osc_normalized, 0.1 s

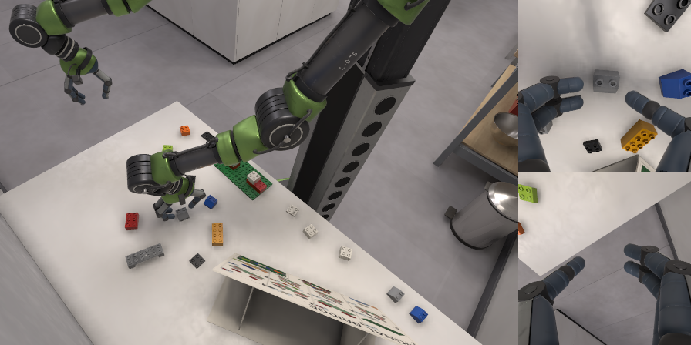R 647 -227 963, -1 0 -100, 100 1 -1, 46, tips 0 -33 146, 12 31 146, -12 31 146. L 468 129 790, 0 0 -100, -99 -15 0, 45, tips 0 31 129, 12 -30 131, -12 -31 130. Base. Camera 488 618 1629, -28 -54 -80, -94 33 11

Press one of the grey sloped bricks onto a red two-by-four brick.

[0.000, 0.000, 0.000, 0.000, 0.000, 0.000, 0.26, 0.000, 0.000, 0.000, 0.000, 0.000, 0.000, 0.000, 0.000, 0.000, -0.005, 0.002, -0.062, 0.000, 0.000, 0.000, 0.29, 0.000, 0.000, 0.000, 0.000, 0.000, 0.000, 0.000, 0.000, 0.000, 0.000, 0.000, 0.000]
